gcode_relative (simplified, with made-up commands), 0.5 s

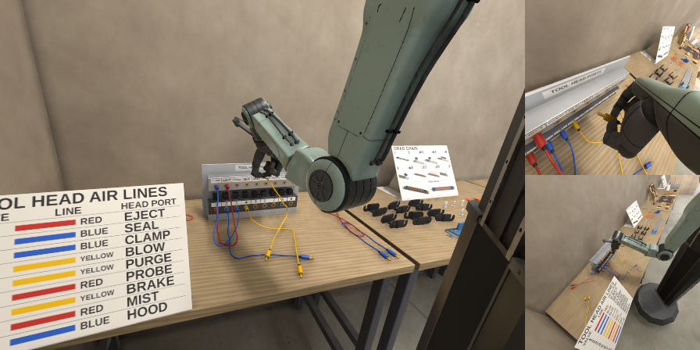R 450 -336 204, 23 4 -97, -38 -92 -13, 0, tips 23 42 128, 25 69 131, 8 54 76, -13 52 68. Base. Camera 103 386 491, 41 -85 -32, -89 -45 6

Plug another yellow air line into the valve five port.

G91 G1 X-12.2 Y5.4 Z-17.7 A2.9 B0.2 C-1.4 S0.4
